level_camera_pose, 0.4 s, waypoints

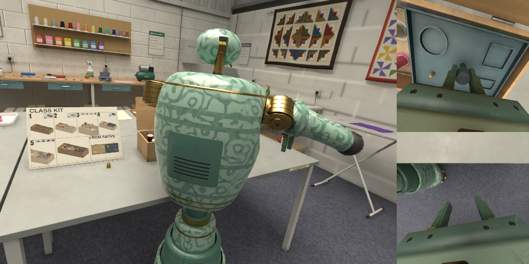R 493 376 1034, 1 100 -1, 73 0 68, 55. L 61 441 1387, 0 100 0, 86 0 50, 27. Base. Camera 1368, 3 31 95, 99 -10 0
R623594509501600499573500568055 L515610597500600500586500550027 B500500500

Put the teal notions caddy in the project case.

R623594508 L515613597500600500586500551017
